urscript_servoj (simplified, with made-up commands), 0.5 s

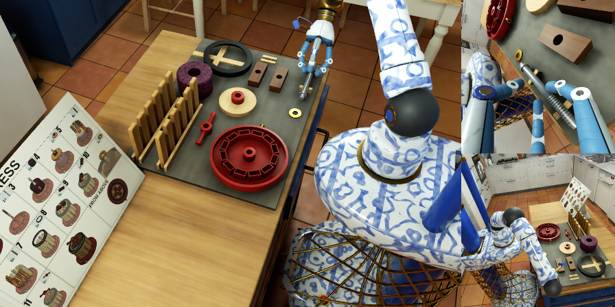R joints 57 54 -5 80 24 91 17, 331 -294 58, 0 74 -67, 2 -67 -74, 37, tips 0 -34 147, 20 11 147, -20 11 147. Torso joints 595. Base. Camera 205 748 938, 22 -58 -79, -94 -35 0
servoj([0.9994, 0.9421, -0.0901, 1.3964, 0.4252, 1.5934, 0.3032])
rq_move(188)
set_thumb([0.000, -0.034, 0.147])
set_index([0.020, 0.011, 0.147])
set_middle([-0.020, 0.011, 0.147])
set_torso([0.595])
set_base([0.000, 0.000, 0.0000])

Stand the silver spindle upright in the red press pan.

servoj([1.0013, 0.9920, -0.0890, 1.3873, 0.4280, 1.5550, 0.2871])
